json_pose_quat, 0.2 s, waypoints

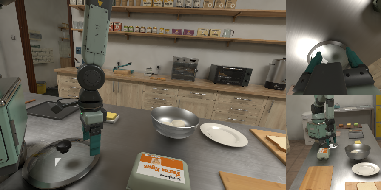R 272 -97 56, -3 0 -100, 0 -100 0, 80. Camera 177 -503 353, 56 78 -29, 83 -56 8
{"arm": {"position": [0.272, -0.097, 0.056], "rotation": [0.000, -1.000, 0.002, 0.014], "gripper": 0.080}}

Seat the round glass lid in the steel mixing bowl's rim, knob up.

{"arm": {"position": [0.238, -0.079, 0.058], "rotation": [0.001, -0.997, 0.002, 0.076]}}
